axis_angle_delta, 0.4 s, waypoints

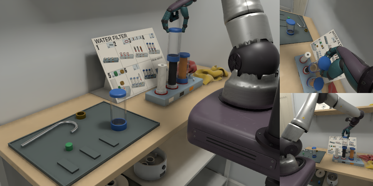R 483 -298 306, 0 0 -100, 78 63 0, 50, tips 14 15 125, 24 80 125, 5 79 125, -11 42 56, -22 42 51. Base. Camera -124 648 484, 60 -70 -39, -76 -65 0

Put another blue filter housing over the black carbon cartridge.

position: -0.1 0.0 -7.1; rotation: -0.01 0.02 1.00 17.1; gripper: 3.5; thumb: 0.3 3.7 -1.0; index: -0.2 -1.9 -0.4; middle: 0.0 -1.8 -0.5; ring: 0.0 0.0 0.0; little: 0.1 -0.1 0.1
